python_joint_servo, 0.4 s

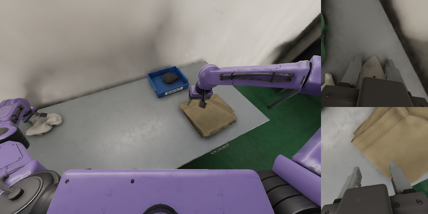R joints 134 42 41 117 -52 -71 78, 463 -190 962, 9 0 -100, -1 -100 0, 60. L joints 67 66 83 26 -81 -52 65, 437 845 822, 10 53 -84, 98 -19 0, 50. Torso joints 750. Base. Head 0 57. Camera 120 0 1452, 54 0 -84, 0 -100 0
right.servo_j([2.346, 0.730, 0.710, 2.042, -0.903, -1.243, 1.357])
right.gripper.move(0.060)
left.servo_j([1.167, 1.148, 1.445, 0.460, -1.417, -0.915, 1.132])
left.gripper.move(0.050)
torso.move(0.750)
base.move(0.000, 0.000, 0.000)
head.move(0.000, 1.000)

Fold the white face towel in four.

right.servo_j([2.346, 0.728, 0.710, 2.041, -0.902, -1.243, 1.358])
left.servo_j([1.146, 1.119, 1.454, 0.405, -1.389, -0.902, 1.094])
